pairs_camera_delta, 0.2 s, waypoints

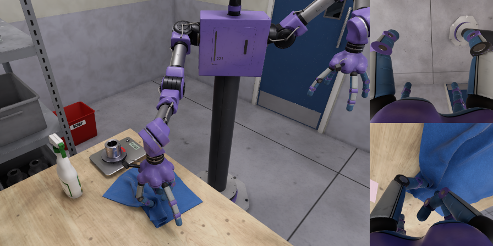R -100 281 968, -1 88 47, 82 -27 51, 31, tips 0 -26 176, -25 0 113, 0 24 178, -140 0 160. L 632 -123 1094, 0 82 57, -100 -3 4, 195, tips 0 110 179, 110 0 179, 0 -110 179, -110 0 179. Camera 816, 0 -82 -57

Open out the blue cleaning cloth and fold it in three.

R: position x=-13 y=-22 z=-15 rotation rx=+0.0 ry=+0.4 rz=+0.3 thumb thumb_x=+0 thumb_y=-1 thumb_z=+0 index index_x=+0 index_y=+0 index_z=+0 middle middle_x=+0 middle_y=+0 middle_z=+0 | L: position x=+0 y=+0 z=+0
